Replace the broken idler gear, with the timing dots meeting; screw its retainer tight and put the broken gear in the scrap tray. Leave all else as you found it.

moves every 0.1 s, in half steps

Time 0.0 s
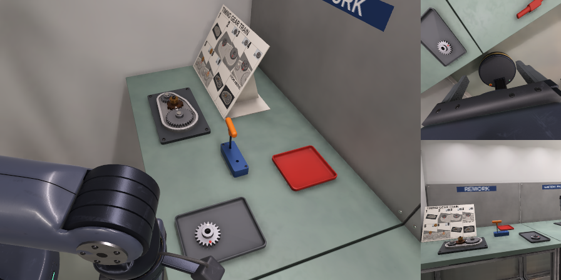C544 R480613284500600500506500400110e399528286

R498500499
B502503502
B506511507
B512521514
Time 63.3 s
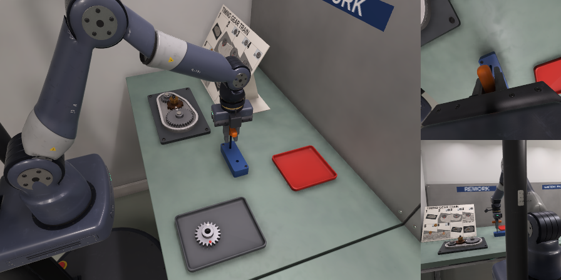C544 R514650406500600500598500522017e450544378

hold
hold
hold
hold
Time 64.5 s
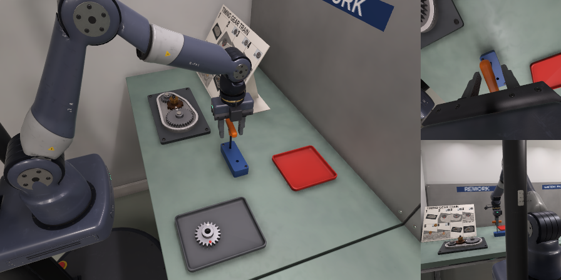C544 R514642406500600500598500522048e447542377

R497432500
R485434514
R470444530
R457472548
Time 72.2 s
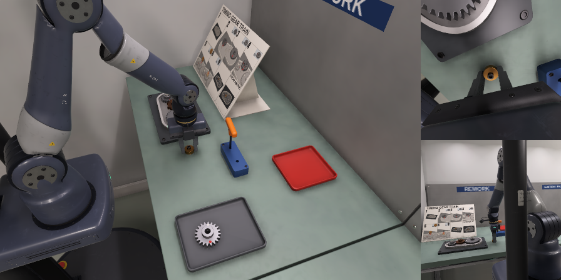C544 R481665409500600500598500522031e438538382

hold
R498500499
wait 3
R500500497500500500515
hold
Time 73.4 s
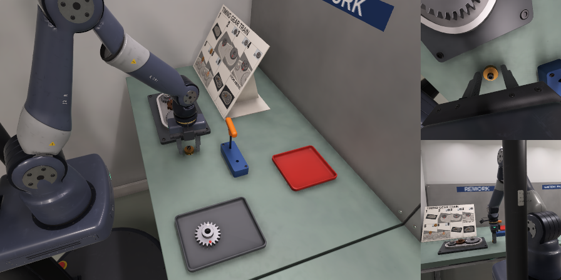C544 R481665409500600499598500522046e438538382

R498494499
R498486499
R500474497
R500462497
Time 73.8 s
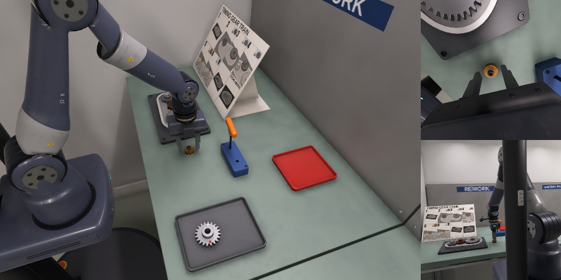C544 R481662409500600499598500522046e436537381

R500448500
R498440506
R492444529
R485460551
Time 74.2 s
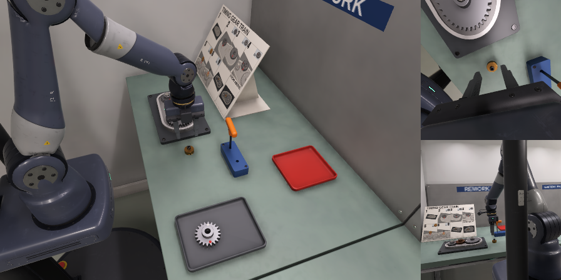C544 R479649414500600500598500522046e429533377

R480478565
R477492572502502501500
R475498576
R476496577500502500500
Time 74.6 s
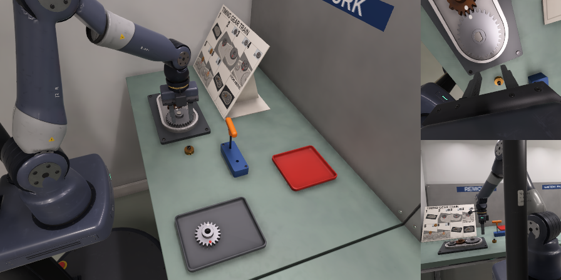C544 R474647430500600499598500521046e428534383

R476496574500502500500
R476496574
R476496577503502500500
R476496574
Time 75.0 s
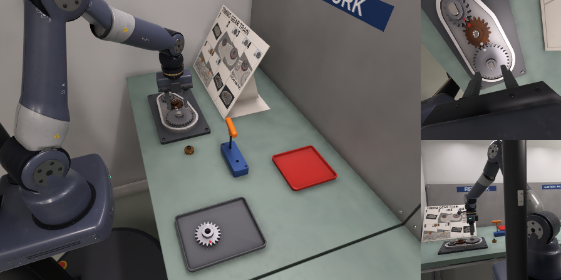C544 R469647447500600500598500519046e427537392

R476496574502502501500
R479498573
R483512564
R485526548500502500500
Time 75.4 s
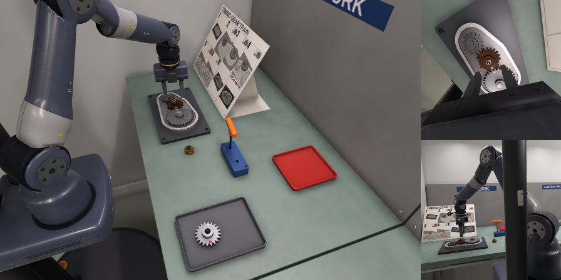C544 R464648462500600499598500518046e427542401

R491534526
R498536506
R501530498
R501520498
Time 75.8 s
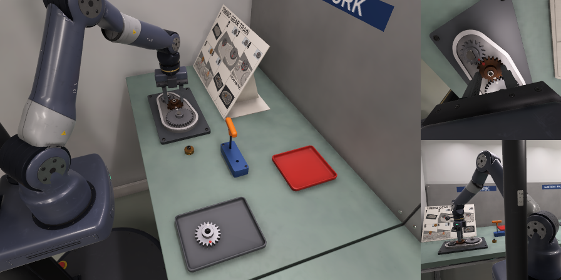C544 R464656465500600499598500518046e429546406

R500510497
hold
R500500497
hold
hold
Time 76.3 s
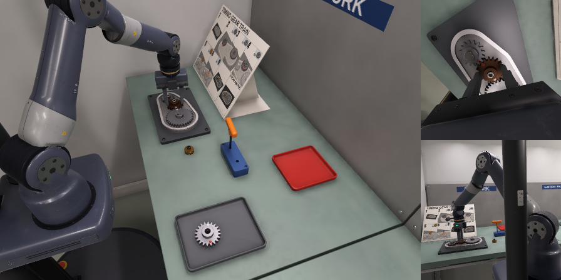C544 R464657464500600499598500518046e429547407

hold
R498498499501500498490
hold
R498498496
hold
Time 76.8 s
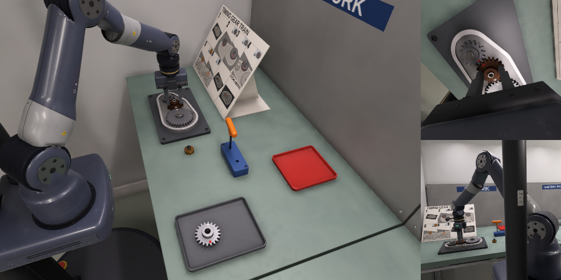C544 R464657465501600500598499518036e429547406

R500498497500500500464
hold
hold
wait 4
R498494499
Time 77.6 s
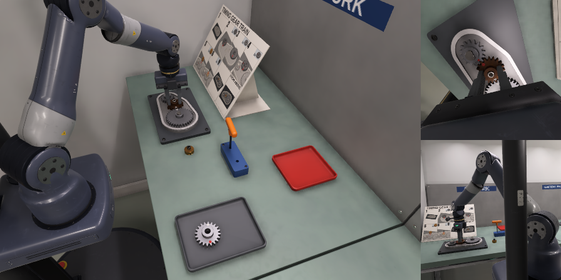C544 R464657464500600500598500518030e429547406

R498490499
R500484497
R500480497
R500478497
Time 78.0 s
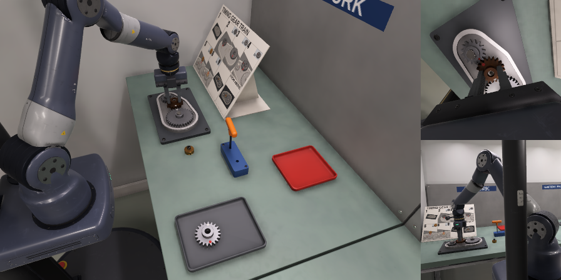C544 R464654464501600500598500518030e428546405

R500476497
R500472497
R498470499
R498472499
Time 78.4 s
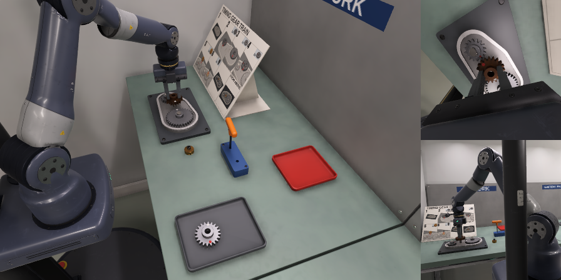C544 R464649464500600500598500518030e427544403

R498476499
R500484497
R500490497
hold
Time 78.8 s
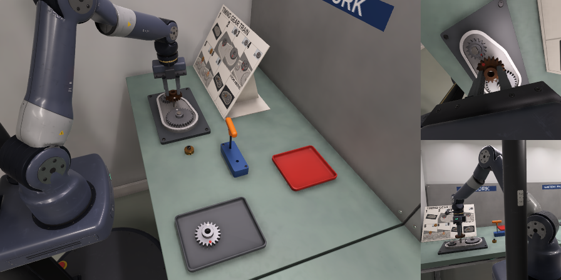C544 R464646464501600500598500518030e426543402

hold
hold
R505496494
R509492487
R517484480
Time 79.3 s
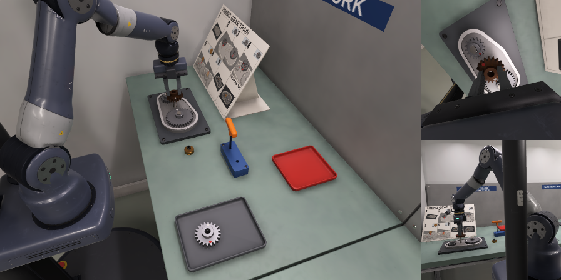C544 R465645463500600500598500518030e427542401

R524478473
R537472463
R545468451
R550464445
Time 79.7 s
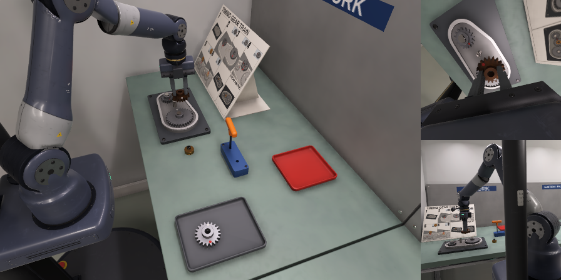C544 R471641457500600500598500518030e428540396

R554458443500502500500
R557458442
R560462442
R561468440
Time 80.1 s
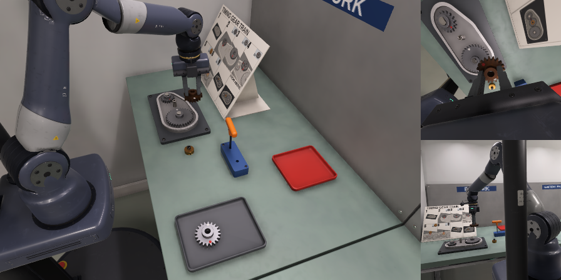C544 R483633445500600500599500517030e431538389

R562470439500502500500
R562474442
R564478443
R567484442
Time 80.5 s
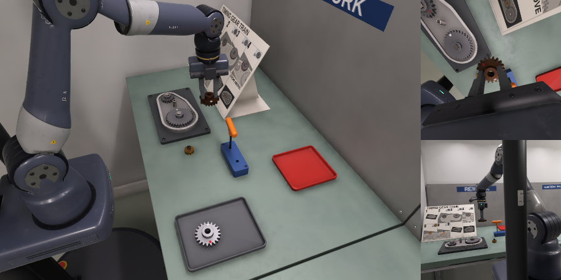C544 R498627433500600500599500516030e436538384

R568490441500502500500
R570494442
R570496442498502499500
R570496442
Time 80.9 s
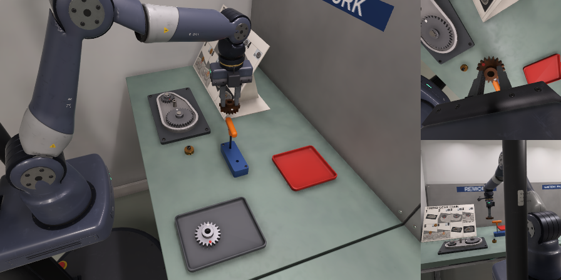C544 R515626419499600500599501515030e444541380

R570496445501502498500
R570500445501502498500
R570506445
R571514448500502500500
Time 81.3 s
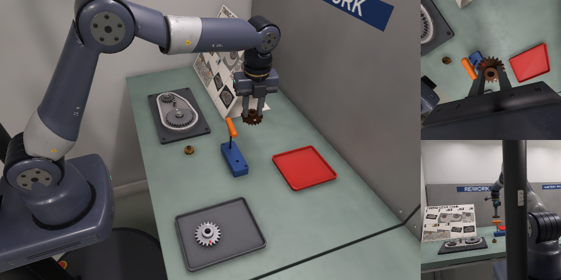C544 R531626407500600500599500514030e454547377

R570520452
R571528458498502499500
R568536461500502497500
R567542462
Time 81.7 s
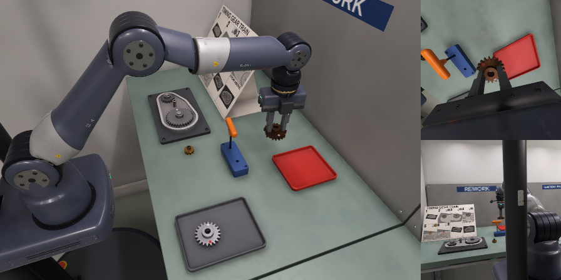C544 R547633397500600500599500512030e467559375

R565542466
R564546467500502500500
R557550470
R542560476
